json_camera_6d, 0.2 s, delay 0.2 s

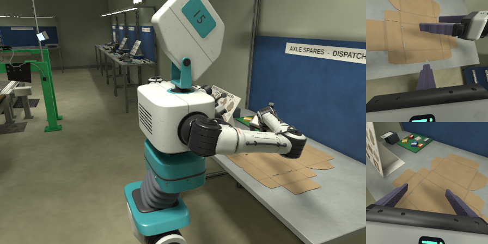R 430 81 1409, 26 44 86, 82 38 -44, 128. L 237 72 1392, 49 87 8, 35 -11 -93, 0. Base. Camera 700, 0 -94 -34
{"right": {"position": [0.430, 0.081, 1.409], "rotation": [0.514, -0.818, 0.259, 0.818, 0.376, -0.436], "gripper": 0.128}, "left": {"position": [0.237, 0.072, 1.392], "rotation": [0.796, -0.488, 0.358, 0.349, -0.114, -0.930], "gripper": 0.000}, "base": [0.000, 0.000, 0.000]}

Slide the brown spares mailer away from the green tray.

{"right": {"position": [0.434, 0.125, 1.395], "rotation": [0.708, -0.653, 0.268, 0.608, 0.372, -0.701], "gripper": 0.128}, "left": {"position": [0.237, 0.072, 1.392], "rotation": [0.796, -0.488, 0.358, 0.348, -0.115, -0.930], "gripper": 0.000}, "base": [0.000, 0.000, 0.000]}
